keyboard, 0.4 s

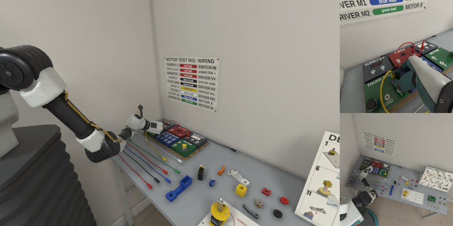R -110 530 938, 3 75 66, 100 0 -5, 0, tips 17 35 124, 16 55 125, 7 45 63, -10 42 56, -22 42 51. Base. Camera 580, -3 41 91, 100 7 0

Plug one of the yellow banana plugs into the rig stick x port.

> f8 s1
